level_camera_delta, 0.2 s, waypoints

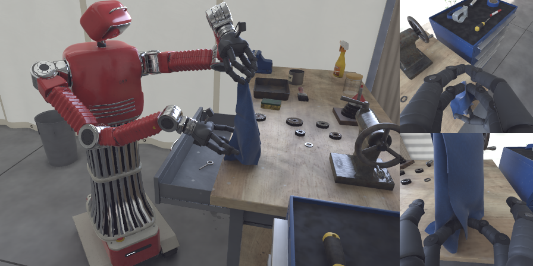R 124 512 925, 93 34 -16, -17 0 -99, 126, tips 18 -77 146, 18 74 146, -18 8 141, -18 -8 141. L 144 272 924, 34 64 -69, -90 0 -44, 0, tips 18 3 148, 18 -7 149, -18 -9 147, -18 7 148. Camera 744, 0 45 89, 100 -1 0

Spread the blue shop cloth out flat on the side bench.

R493479491500501500500t500500500i500500500m500486493r500514493 L514495493499499500500t500482490i500527485m500524488r500475486
